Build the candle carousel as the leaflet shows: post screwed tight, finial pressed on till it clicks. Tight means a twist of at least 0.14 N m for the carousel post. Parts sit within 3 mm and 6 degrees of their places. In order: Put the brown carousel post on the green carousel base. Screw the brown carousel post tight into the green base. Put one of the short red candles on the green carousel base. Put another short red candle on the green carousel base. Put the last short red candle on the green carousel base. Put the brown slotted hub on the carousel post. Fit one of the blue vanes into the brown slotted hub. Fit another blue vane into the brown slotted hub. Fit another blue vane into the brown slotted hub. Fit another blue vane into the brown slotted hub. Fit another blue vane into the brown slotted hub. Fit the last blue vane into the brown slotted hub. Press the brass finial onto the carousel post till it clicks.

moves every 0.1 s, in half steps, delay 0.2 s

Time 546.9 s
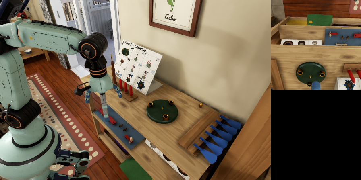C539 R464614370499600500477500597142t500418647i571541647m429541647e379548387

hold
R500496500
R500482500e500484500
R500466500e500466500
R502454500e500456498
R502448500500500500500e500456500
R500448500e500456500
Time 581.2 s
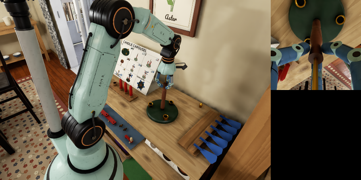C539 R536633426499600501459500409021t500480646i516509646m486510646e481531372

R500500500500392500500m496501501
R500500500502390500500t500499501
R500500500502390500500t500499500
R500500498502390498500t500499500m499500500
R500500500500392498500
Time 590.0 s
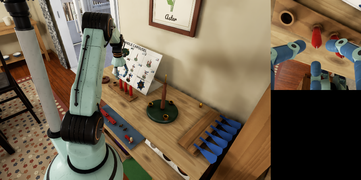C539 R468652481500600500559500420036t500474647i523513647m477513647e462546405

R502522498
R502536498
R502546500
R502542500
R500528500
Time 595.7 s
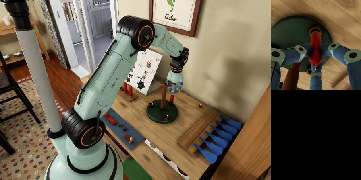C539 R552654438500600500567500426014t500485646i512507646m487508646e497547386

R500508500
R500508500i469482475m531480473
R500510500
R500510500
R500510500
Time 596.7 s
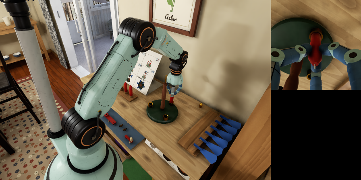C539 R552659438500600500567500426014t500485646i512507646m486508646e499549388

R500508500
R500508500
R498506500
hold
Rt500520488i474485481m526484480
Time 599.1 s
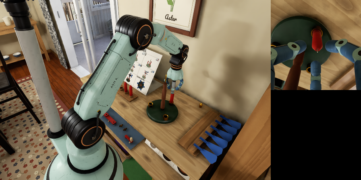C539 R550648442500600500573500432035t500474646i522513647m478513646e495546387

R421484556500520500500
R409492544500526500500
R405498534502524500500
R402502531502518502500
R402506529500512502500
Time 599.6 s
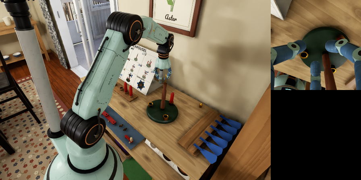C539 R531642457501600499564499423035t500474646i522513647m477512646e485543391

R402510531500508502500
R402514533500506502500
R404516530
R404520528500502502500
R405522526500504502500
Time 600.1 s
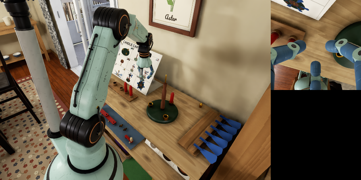C539 R504645465500600500556500417035t500474646i522513647m477512646e474540394

R411524523500504500500
R424524516500504500500
R445518510
R469510506
R486504503
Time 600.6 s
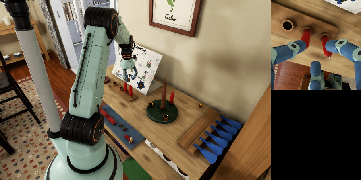C539 R480651470501600499553499415035t500474646i522513647m477512646e466541399

hold
hold
R500500500
R500502500
R500510500
R500522498
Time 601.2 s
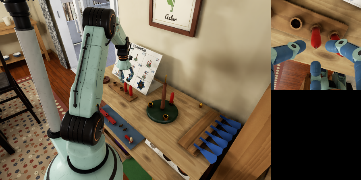C539 R477652471500600500553500415035t500474646i522513647m477512646e466542399

R500536498
R500546500
R500542500
R500528500
hold
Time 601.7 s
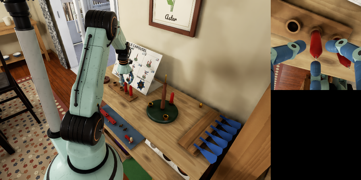C539 R477661471500600499553500415035t500474646i522513647m477513646e467545403

R500504500
hold
Rt500505500i496497500m504498500
hold
Rt500505500i496498500m504498500
Rt500505500i496498500m504498500
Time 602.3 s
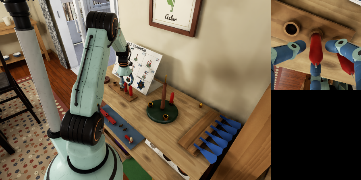C539 R477663471500600500553500415031t500477646i520512647m479512647e467546404

Rt500505500i496498500m504498500
Rt500505500i496498500m504498500
Rt500505500i495497500m504498500
Rt500499500i499500500m502499500
Rt500509495i487492493m513493493
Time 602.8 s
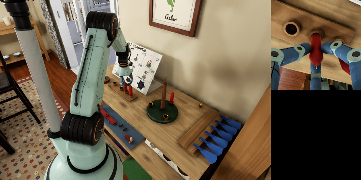C539 R477663471500600500553500415018t500484647i515509647m484509647e467546404

Rt500520488i475486482m524486483
Rt500526483i468482473m532482474
Rt500525484i469482474m531483475
Rt500524485i469482475m530483476
hold
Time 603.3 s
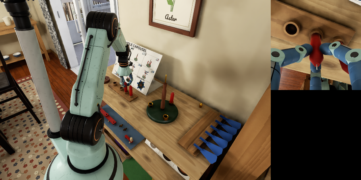C539 R477663471500600500553500415014t500486645i513508646m486508646e467546404

hold
R500488500
R500476500
R500466500
R499464496500502500500
R494462481500510500500
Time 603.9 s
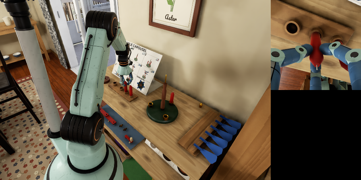C539 R477660471500600500553500415014t500486645i513507646m486508646e466544402

R490464459500516502500
R495472430500522502500
R503482408500528500500
R516490399498530500500
R529496397498532500500
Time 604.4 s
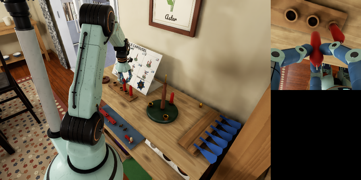C539 R476651459500600501541501409014t500486645i513507646m486508646e465534388

R540500401498532500500
R547502406498532500500
R554504410498532500500
R563506413498534498500
R568506418498534498500
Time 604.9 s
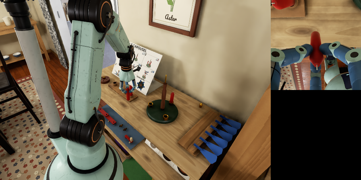C539 R486650432499600501512501401014t500486645i513507646m486508646e466527371

R575504423498536498500
R578504430498536498500
R584504437498538498500
R588504449498538498500
R590504459498536498500
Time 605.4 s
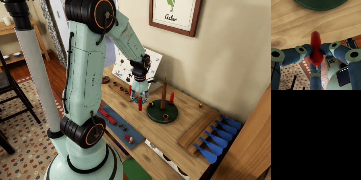C539 R506651412499600500478500402014t500486645i513507646m486508646e470525364

R597502474498536498500
R601502487498532498500
R591504505
R572506517500502498500
R539506515500494498500
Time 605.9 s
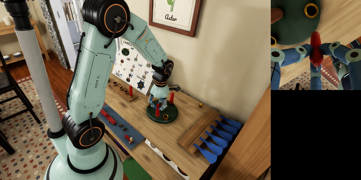C539 R531652404499600499449499414014t500486645i513507646m486508646e482530367

R516506507500490498500
hold
hold
hold
R500502502
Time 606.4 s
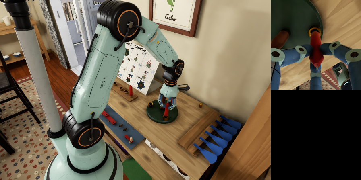C539 R538654406500600499453499412014t500486645i513507646m486508646e486532369

R501506506498500500500
R501508506
R501508504498500498500
R500508500
R498510498500500500500
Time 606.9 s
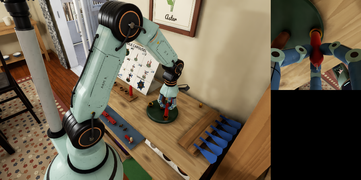C539 R539655407500600498453498412014t500486645i513507646m486508646e487533371

R500510500
R500510500
R500510500
R500508500
R500508500
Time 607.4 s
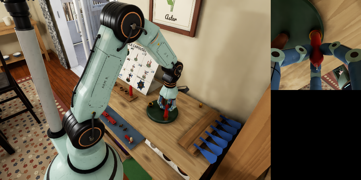C539 R538658407500600498453498412014t500486645i513507646m486508645e488534372

R500510500
R500510502
R500510502
R500510500
R500510500t500523487i469483475m531483476
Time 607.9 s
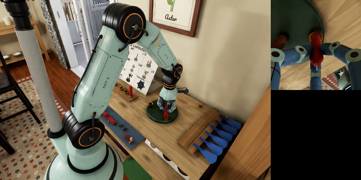C539 R538660407500600498453498412014t500486645i513507646m486508645e489535373

R500508500
hold
R500500500
hold
hold
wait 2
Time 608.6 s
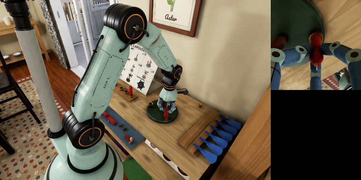C539 R538661407500600498453498412015t500486646i514508646m486508646e490535373

hold
Rt500512494i482491490m517490490
Rt500500499i499500500m501500500
Rt500498500i502501500m498501500
Rt500496500i503502500m497502500
Rt500493501i506504500m494504500
Rt500492500i507504500m493504500
Rt500495500i505503500m496503500
Ri502501500
hold
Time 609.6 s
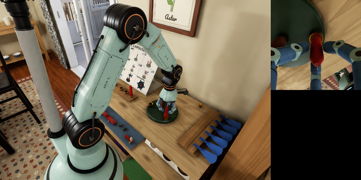C539 R538661407500600498453498412032t500477646i521512646m479512646e490535373

Rt500499501m500500501
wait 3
R500488500
R500472500
R500452498500506500500
R495434495500510500500t500499500i501500501m499500500
R477424484500512500500
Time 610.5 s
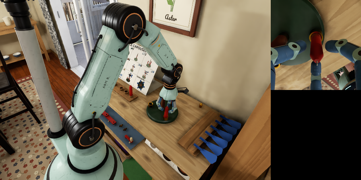C539 R538657407500600498452498412034t500475647i522513646m478513647e487533371

R457422476
R437432490500490502500
R425442514500474502500
R423458543500466502500
R427476565500466502500
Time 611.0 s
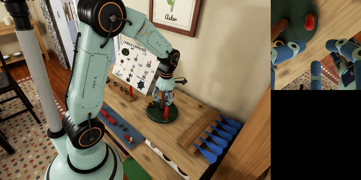C539 R528638404501600499452499412036t500474647i523513647m478513647e470524360

R434490582500468502500
R440500591500470502500
R444514594502474502500
R446524594502478502500
R448532591502480502500
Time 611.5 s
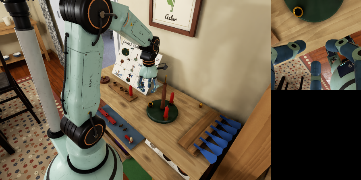C539 R509633424501600499480499402036t500474647i523513647m478513647e467525365

R450540591502480502500
R450548589502478502500
R449550585502478502500
R451548576502480502500
R458544567502482502500
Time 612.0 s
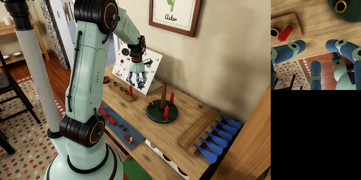C539 R495643447501600499499499400036t500474647i523513647m478513647e470532382

R469534549502486502500
R479522528502490500500
R490510512
hold
R500502500500500502500
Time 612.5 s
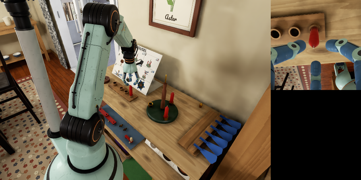C539 R486652461500600500512500401036t500474647i523513647m478513647e469537392

hold
hold
R500510500
R500522500
R502536500
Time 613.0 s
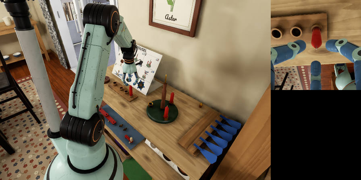C539 R486652461500600500512500401036t500474647i523513647m478513647e469538393

R502546500
R500542500
R500528500
hold
hold
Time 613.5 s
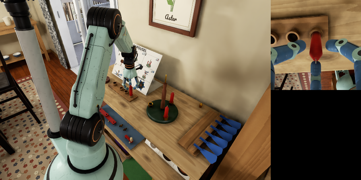C539 R487662461500600500512500401036t500474647i523513647m478513647e471542398

R500500500
Rt500506500i494497500m505497500
hold
Rt500506499i494497499m505497499
Rt500506499i494497499m505497499
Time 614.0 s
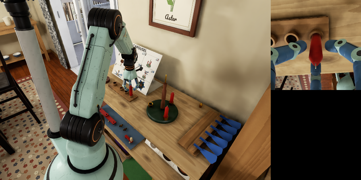C539 R487663461500600500512500401028t500478647i519511647m481511647e471542398

Rt500505500i494497500m505497500
Rt500504500i495497500m504498500
Rt500503499i494496497m505497498
Rt500514493i482489488m518490489
Rt500523486i471483477m529484478
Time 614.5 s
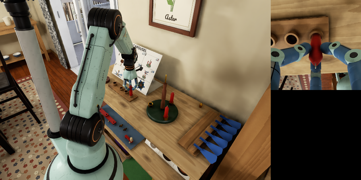C539 R487663461500600500512500401017t500483647i514508648m485509647e471542398

Rt500526484i469482474m532483475
Rm531483476
Rt500524485
hold
hold
R500490500
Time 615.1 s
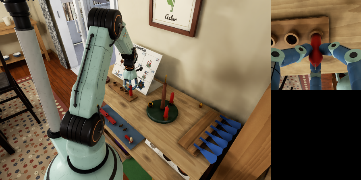C539 R487663461500600500512500401014t500485645i513507646m486508646e471542398

R500478500
R500468500
R500466498
R507468495500492500500
R517474484500484500500
